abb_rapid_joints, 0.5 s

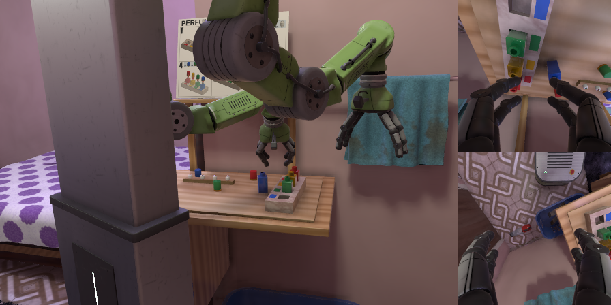R joints 6 -25 74 65 121 147 24, 459 -236 238, 2 0 -100, -1 100 0, 126, tips 18 -74 147, 18 74 147, -18 74 147, -18 -74 147. L joints -22 -2 22 83 126 105 109, 545 105 137, 39 22 -89, -52 85 -2, 46, tips 19 31 147, 18 -31 146, -18 -31 147, -18 31 147. Torso joints 829. Base. Camera -461 -593 472, 72 65 -24, 66 -75 -4
T_ROB_R: MoveAbsJ [5.8,-25.0,74.0,64.7,120.5,147.3,23.9], vmax, fine, tool0;
T_ROB_R: g_MoveTo 126.1;
T_ROB_R: Set_thumb [18.4,-74.0,146.6];
T_ROB_R: Set_index [18.4,73.7,146.7];
T_ROB_R: Set_middle [-18.4,73.7,146.7];
T_ROB_R: Set_ring [-18.4,-73.8,146.7];
T_ROB_L: MoveAbsJ [-22.0,-1.6,22.2,83.5,126.3,104.8,108.5], vmax, fine, tool0;
T_ROB_L: g_MoveTo 45.7;
T_ROB_L: Set_thumb [18.6,31.1,146.9];
T_ROB_L: Set_index [18.4,-30.6,146.3];
T_ROB_L: Set_middle [-18.4,-30.7,146.8];
T_ROB_L: Set_ring [-18.4,31.0,146.8];
Set_torso [829.2];
Set_base [0.0,0.0,0.0];

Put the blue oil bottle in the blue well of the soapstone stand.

T_ROB_R: MoveAbsJ [5.8,-25.1,74.1,64.8,120.5,147.3,23.9], vmax, fine, tool0;
T_ROB_R: Set_thumb [18.4,-73.8,146.7];
T_ROB_R: Set_index [18.4,73.6,146.7];
T_ROB_R: Set_middle [-18.4,73.6,146.7];
T_ROB_R: Set_ring [-18.4,-73.6,146.7];
T_ROB_L: MoveAbsJ [-14.5,2.3,18.9,78.3,124.9,102.8,116.2], vmax, fine, tool0;
T_ROB_L: g_MoveTo 46.3;
T_ROB_L: Set_thumb [18.6,31.5,146.9];
T_ROB_L: Set_index [18.4,-30.9,146.3];
T_ROB_L: Set_middle [-18.4,-30.5,146.8];
T_ROB_L: Set_ring [-18.4,31.2,146.8];
Set_base [0.1,-0.1,0.0];
